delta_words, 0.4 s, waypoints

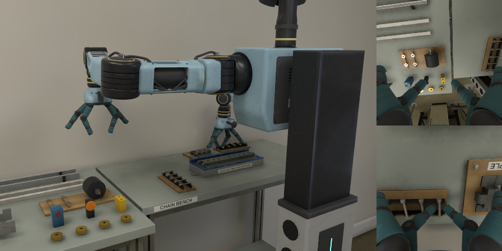R 163 451 1616, 0 100 0, -87 0 -50, 112, tips 19 -92 115, 19 92 115, -19 15 131, -19 -14 131. L -282 263 1131, 0 100 0, 90 0 43, 112, tips 19 92 115, 19 -91 115, -19 -32 131, -19 31 132. Base. Camera 483, 0 22 98, 100 -1 0

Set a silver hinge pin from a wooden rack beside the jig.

R down 3t500500499i500500500m500500500r500500500 Lt500500500i500500500m500500500r500500500 B500500500
